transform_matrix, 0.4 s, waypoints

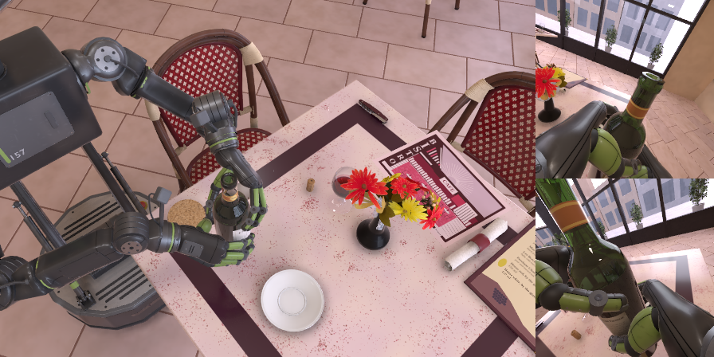R 529 234 194, -11 84 -54, 99 14 0, 61, tips 16 9 124, 21 83 125, 4 87 125, -12 88 122, -28 82 109. L 540 214 280, 42 -71 -57, -86 -50 -1, 61, tips 15 -6 124, 20 -80 125, 4 -84 126, -13 -85 122, -28 -79 109. Camera 882 4 1050, -40 36 -84, 64 77 2
right matrix: -0.074 0.991 -0.113 0.529 0.530 0.135 0.837 0.234 0.845 0.002 -0.535 0.194; gripper: 0.061; thumb: 0.016 0.009 0.124; index: 0.021 0.083 0.125; middle: 0.004 0.087 0.125; ring: -0.012 0.088 0.122; little: -0.028 0.082 0.109
left matrix: 0.281 -0.864 0.419 0.540 -0.496 -0.504 -0.707 0.214 0.822 -0.009 -0.570 0.280; gripper: 0.061; thumb: 0.015 -0.006 0.124; index: 0.020 -0.080 0.125; middle: 0.004 -0.084 0.126; ring: -0.013 -0.085 0.122; little: -0.028 -0.079 0.109

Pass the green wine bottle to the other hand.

right matrix: -0.072 0.991 -0.116 0.529 0.528 0.137 0.838 0.234 0.846 -0.001 -0.533 0.195; gripper: 0.046; thumb: 0.019 0.052 0.113; index: 0.020 0.060 0.121; middle: 0.005 0.073 0.123; ring: -0.012 0.080 0.122; little: -0.027 0.080 0.109
left matrix: 0.283 -0.864 0.417 0.537 -0.499 -0.504 -0.705 0.218 0.819 -0.008 -0.574 0.281; gripper: 0.088; thumb: 0.015 0.010 0.123; index: 0.020 -0.102 0.124; middle: 0.003 -0.102 0.125; ring: -0.013 -0.101 0.122; little: -0.028 -0.099 0.105
